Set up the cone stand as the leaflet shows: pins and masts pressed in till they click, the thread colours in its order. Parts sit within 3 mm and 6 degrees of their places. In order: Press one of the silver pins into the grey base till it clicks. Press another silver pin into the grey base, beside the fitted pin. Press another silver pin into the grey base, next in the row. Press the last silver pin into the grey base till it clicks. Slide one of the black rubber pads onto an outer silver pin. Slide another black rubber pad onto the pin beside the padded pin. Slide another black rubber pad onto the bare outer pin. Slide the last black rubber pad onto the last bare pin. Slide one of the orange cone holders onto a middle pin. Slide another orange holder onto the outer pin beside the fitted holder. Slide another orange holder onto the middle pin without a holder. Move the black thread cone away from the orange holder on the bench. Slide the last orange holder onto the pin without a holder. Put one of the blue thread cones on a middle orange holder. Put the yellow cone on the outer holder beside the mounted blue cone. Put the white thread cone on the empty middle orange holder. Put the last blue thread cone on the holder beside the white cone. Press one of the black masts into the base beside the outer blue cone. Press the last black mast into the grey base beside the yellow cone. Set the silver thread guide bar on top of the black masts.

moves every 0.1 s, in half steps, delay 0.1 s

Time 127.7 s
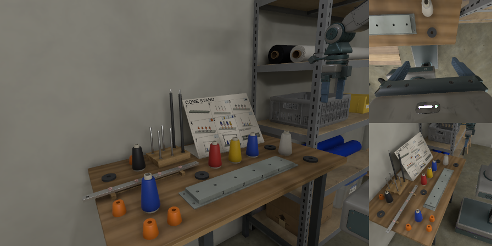C514 R640530440500600501584500555110e663443360

hold
R500496500
R500486500e500486500
R500470500e500468500
R500458500e500458500
R500450500e500458497
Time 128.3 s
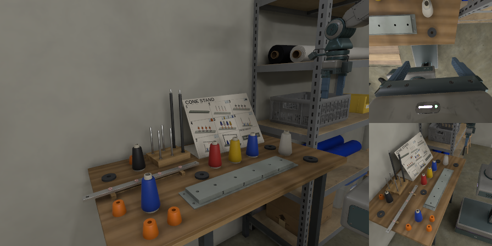C514 R640525440500600501584500555110e663440360

R500450500e502460496
R500456500e502460499
R500460500e500460500
R501460502e500460500
R500460500e500460500
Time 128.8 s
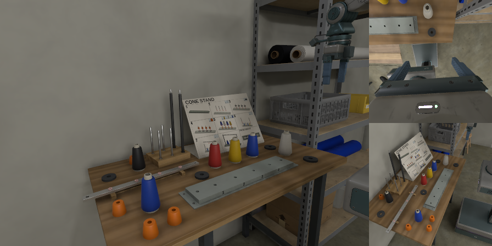C514 R640513440500600501584500555110e664429360

R500462500e500460500
R500462500e500460500
R500462500e500460500
R500462500e500460500
R500468500e498460501
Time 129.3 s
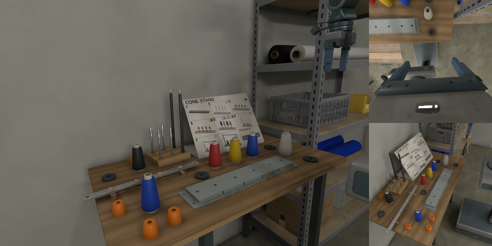C514 R640502440500600501584500555110e664418360

R500480500e496466505
hold
hold
hold
hold
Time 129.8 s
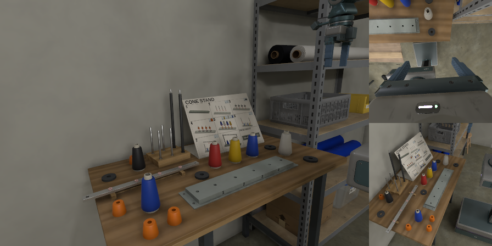C514 R640499440500600501584500555110e663411360

hold
B501500502
B502500507
B505500515
B508500525
B511500534
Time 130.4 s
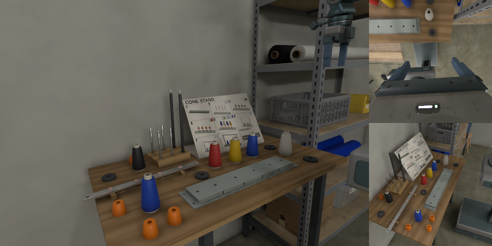C514 R638499440500600501583500556110e662411361

B514501542
B517501549
B519501555
R497500500 B521501560
B523501567
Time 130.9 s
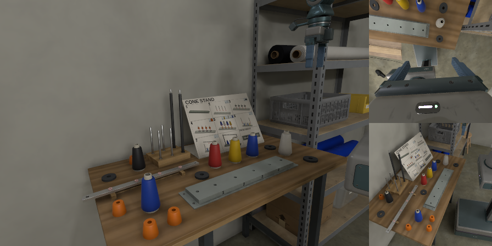C514 R619499442499600501573500569110e656411367

B524502572
B525502577
B527502579
B528502580
B528502583
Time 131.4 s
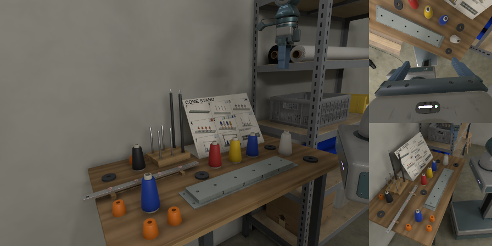C514 R587499436499600501551500586110e644411375

B528502584
B528503583
B528502581
B527502578
B526502575
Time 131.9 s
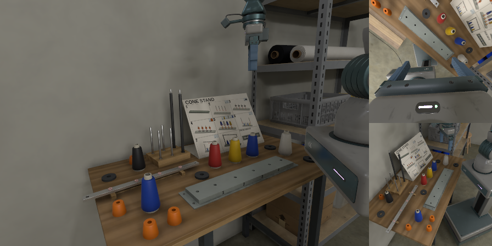C514 R555499420499600500522500597110e627411379

B525502573
B523502567
B521502560
B519502554
B516501547
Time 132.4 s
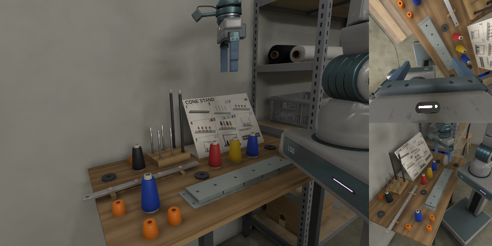C514 R532499399499600500496500600110e613411378

B514501540
R501500502 B511501533
B508501526
R501500502 B505501517
B503501508
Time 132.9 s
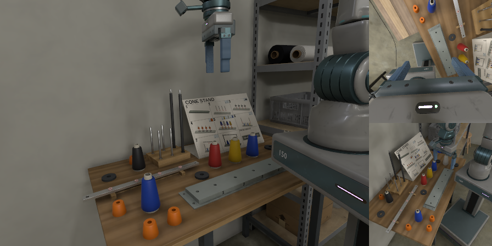C514 R522499385499600500482500598110e605411376

hold
hold
hold
hold
hold
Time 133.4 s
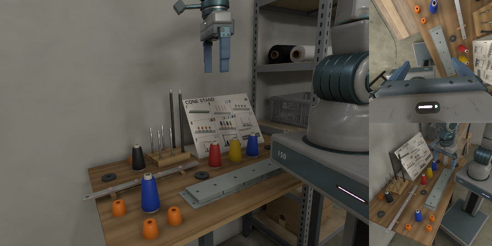C514 R522499384499600500481500598110e605411376

R493508510 B500500500
R482518526500498497500
R466534548501496492500
R454548565503496490500
R445556576503498490500
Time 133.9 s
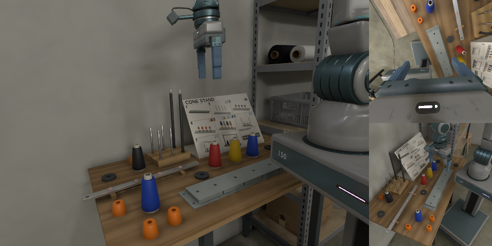C514 R517504392503600501479500598110e596411374

R443556580503498490460
R442556583501498492460
R441558584501500492460
R441558584502500493470
R440558583502498496500
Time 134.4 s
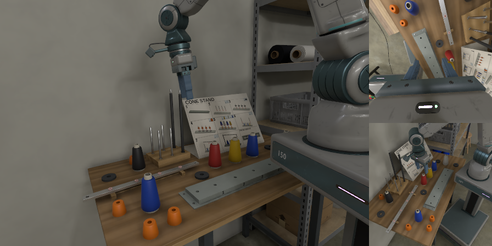C514 R501519414512599502477501597044e563418371

R441556582502498499500
R441556582502498499500
R440556583
R438558581500500500500
R438560581502498499500
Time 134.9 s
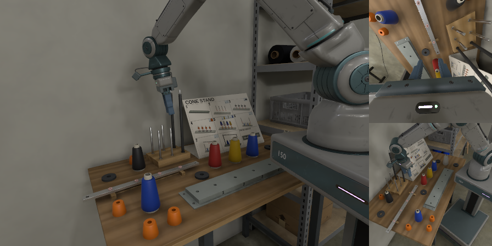C514 R485535436515599503476500597040e537434381

R440560580502498499500
R445560574
R452556566500500500500
R463544548
R474530529501498502500
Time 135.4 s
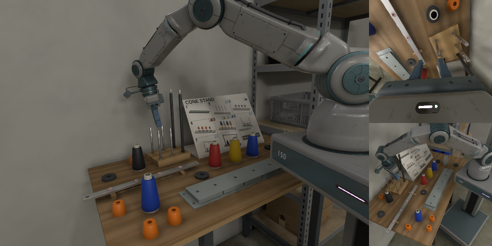C514 R471550456517598504475501597040e521456397

R488514514
hold
hold
hold
hold
hold
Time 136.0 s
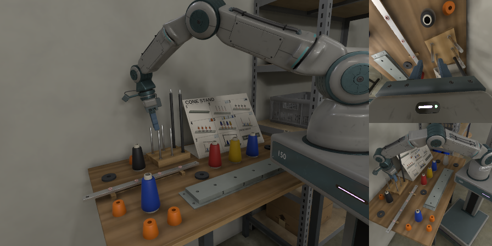C514 R469553458517599504474500597040e519462401

R500508503
R502516506
R503528508
R506536508
R506542505e488524501
R505540504e488522501
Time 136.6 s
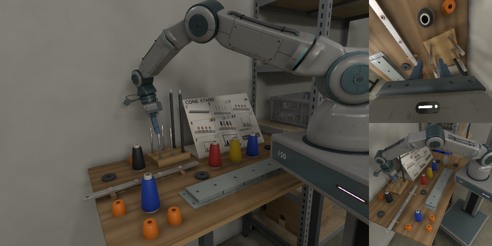C514 R470559460517599504474500597040e518465402

R504532499
R506522501
R503512500
hold
hold
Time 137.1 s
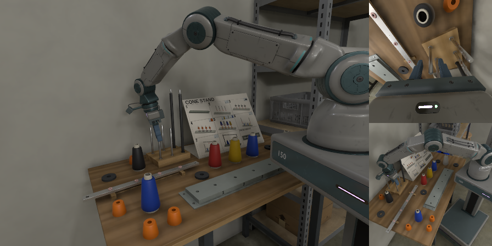C514 R471566460517599504474500597040e516469403

R500498500500500500460
hold
hold
hold
R502498499
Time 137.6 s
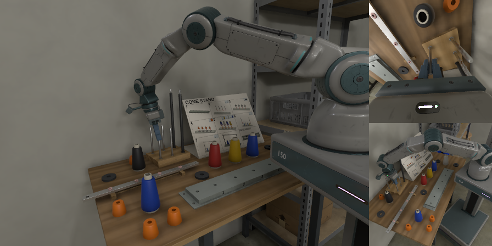C514 R470566460516599504474500597009e516469403

R502492499
R502480499
R500464500
R500452500
R500456500
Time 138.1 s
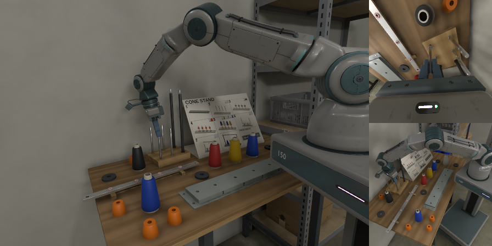C514 R471561460516599504474500597009e517466402

R500468500
R500484500
hold
hold
hold
R509496488
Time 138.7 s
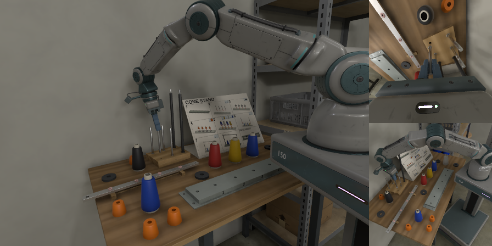C514 R471555460517599504474500597009e519463402

R522492476
R539486456
R555484436
R565486424
R570490417
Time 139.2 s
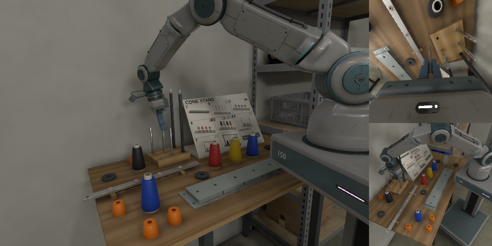C514 R478553452516599504474500597009e523452395

R572494416
R573496418e538446444
R574500419e539454448
R574506419
R576512421500500497500
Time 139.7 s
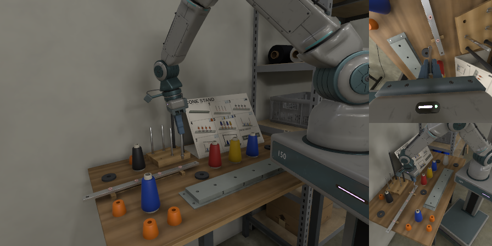C514 R498552429516599504474500597009e534436380

R571516422
R566520425
R559520436
R544514452
R529508468
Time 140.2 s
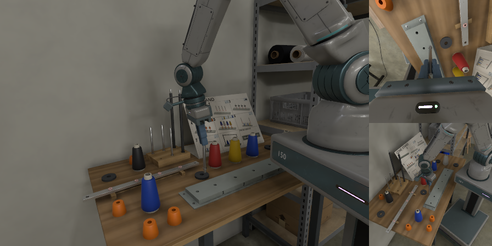C514 R516557409517598505474500597009e543428371

R514504485
hold
R500500500
hold
hold
hold
